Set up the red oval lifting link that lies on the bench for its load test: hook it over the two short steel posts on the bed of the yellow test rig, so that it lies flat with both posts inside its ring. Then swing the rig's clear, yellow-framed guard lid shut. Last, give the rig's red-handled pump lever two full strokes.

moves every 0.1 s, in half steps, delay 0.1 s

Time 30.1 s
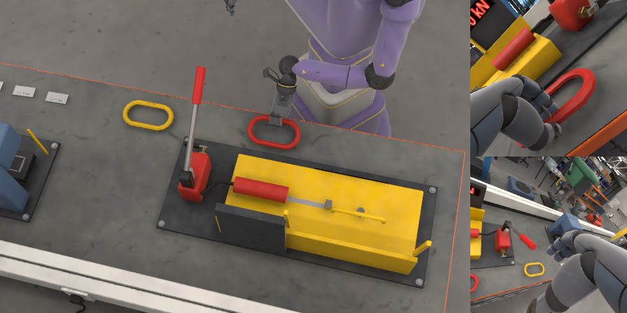C564 R482861545500600500414500449083t517489604i526592607m507592607e466824625 L501989519498600493525508597012t516473605i526446608m507446608e581933526

hold
L501490502
Lt504472487i500524485m500515492
hold
L501492502496500502500
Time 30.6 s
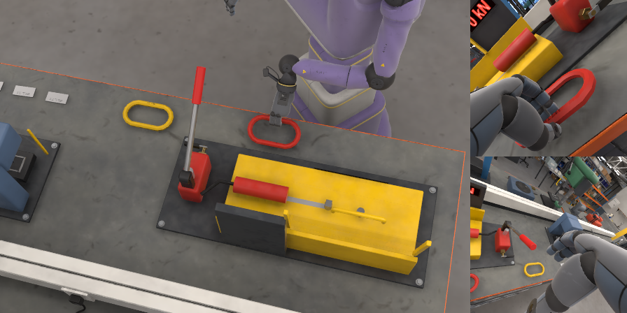C564 R482861545500600500414500449083t517489604i526592607m507592607e466824625 L501987519498600493525508597012t516473605i526446608m507446608e581933526

hold
hold
L502490504
L502486504
L501480502t504473489i500525485m500516492
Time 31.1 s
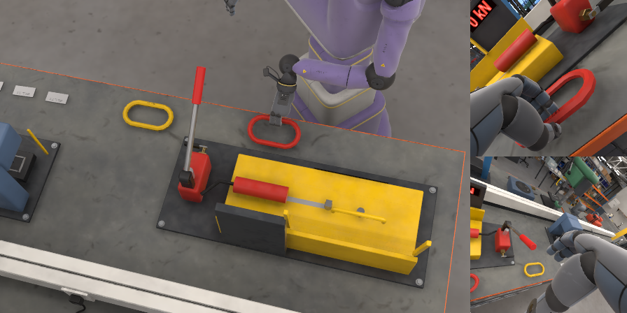C564 R482861545500600500414500449083t517489604i526592607m507592607e466824625 L501987519498600492525508596012t516473604i526446608m507446608e581933526

L503474501496500502500
L503466501495500503500
L504462500
L507456496494500501500
L511454494e504492482
